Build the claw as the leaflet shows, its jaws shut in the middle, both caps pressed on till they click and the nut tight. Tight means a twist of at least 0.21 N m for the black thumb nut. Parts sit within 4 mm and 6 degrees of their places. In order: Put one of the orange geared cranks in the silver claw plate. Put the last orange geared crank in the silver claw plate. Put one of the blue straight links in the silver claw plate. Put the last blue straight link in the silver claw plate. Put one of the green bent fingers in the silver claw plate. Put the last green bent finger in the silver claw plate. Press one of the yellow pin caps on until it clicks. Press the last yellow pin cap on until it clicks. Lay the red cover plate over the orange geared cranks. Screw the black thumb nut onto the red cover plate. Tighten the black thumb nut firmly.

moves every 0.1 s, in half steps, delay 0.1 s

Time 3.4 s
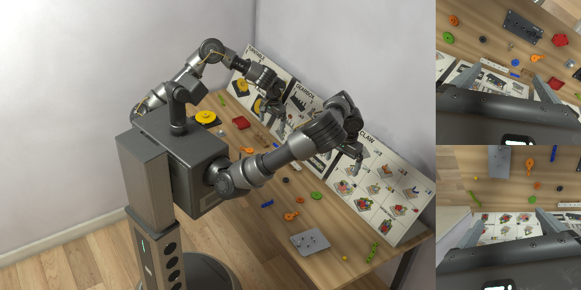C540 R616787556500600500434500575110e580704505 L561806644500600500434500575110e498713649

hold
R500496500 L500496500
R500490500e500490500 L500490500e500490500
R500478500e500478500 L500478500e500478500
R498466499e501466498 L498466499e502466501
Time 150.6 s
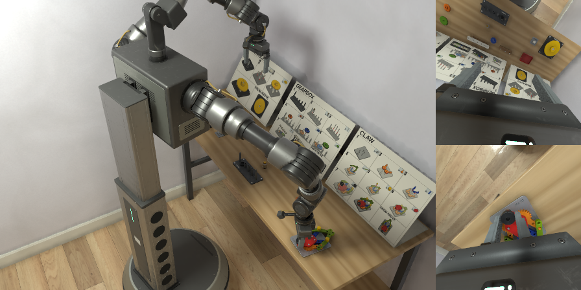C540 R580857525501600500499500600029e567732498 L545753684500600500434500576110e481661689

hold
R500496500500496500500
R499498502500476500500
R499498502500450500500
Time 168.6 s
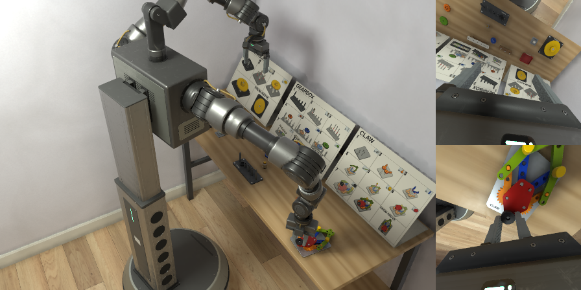C540 R579857525500600500586500449029e568732499 L544753684500600500434500576110e481661689

R504510500500622500500e505504508
R506510499500622500500e505504508
R506510499500622500500e504504505
R507512497500624500500
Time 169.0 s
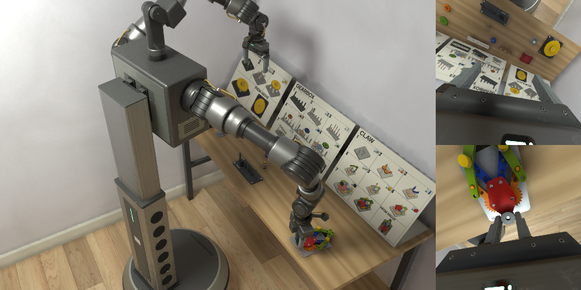C540 R579857525499600500519500402029e568732499 L544753684500600500434500576110e481660689

R507512497498622499500
R506512494498622499500
R506512494498624499500
R504512493498624499500
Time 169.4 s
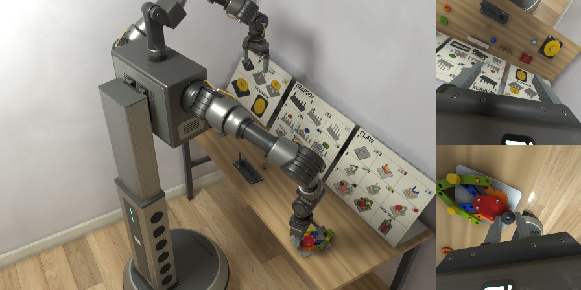C540 R579857525499600500447500415029e567732499 L544753685500600500434500576110e481660689

R504512493498624499500
R504510493498622499500
R503510492498620499500
R503512492497622501500
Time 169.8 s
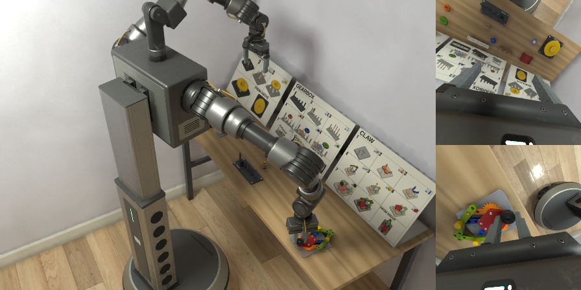C540 R580857526500600501400500495029e567733498 L544753685500600500434500575110e481660689

R501512491499622502500
R500512493499624502500
R500512493499622502500e504504505
R499510494499620502500e505504508
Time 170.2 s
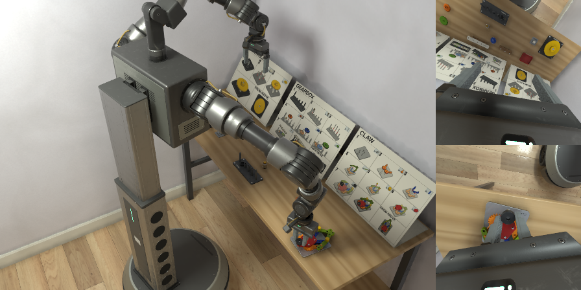C540 R580857526500600500430500571029e566733498 L544753685500600500434500576110e481660689

R497510493499600502500
R496510495499574502500
R496510495499540502500
hold
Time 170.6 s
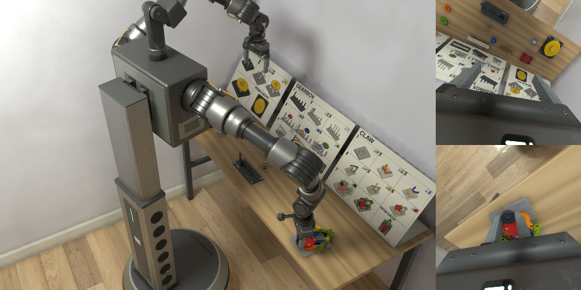C540 R580857525501600500492500600029e567733498 L544753684500600500434500576110e481660689

hold
hold
R497506498499502502514
R497502498499502502511
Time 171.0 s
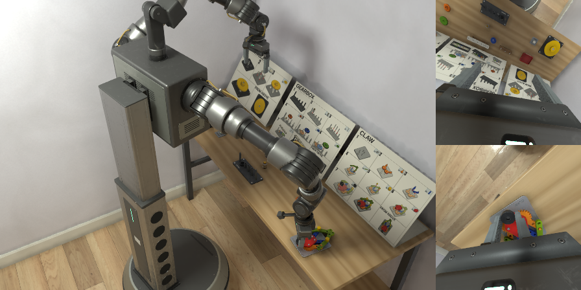C540 R580857525501600500498500600029e567733498 L544753684500600500434500576110e481660689

R498500499500500500500
R500496500500496500500
R498498499500476500500
R500498500500450500500
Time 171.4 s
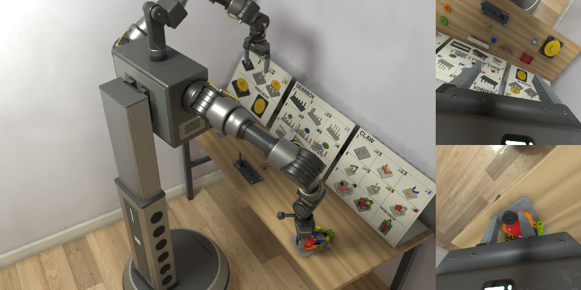C540 R580857525500600500496500600040e566733498 L545753684500600500434500576110e481660689

R500500500500416500500
R500500500500392500500
R500500500500380500500
R499500502500376500500
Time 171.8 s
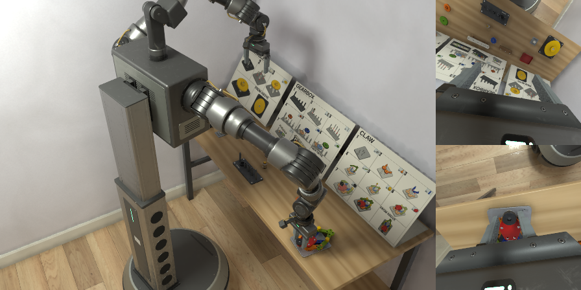C540 R580857525500600500439500579040e566733498 L545753684500600500434500576110e481660689

R499500502500378500500
R499500502500376500500
R500500500500376500500
R500500500500376500500
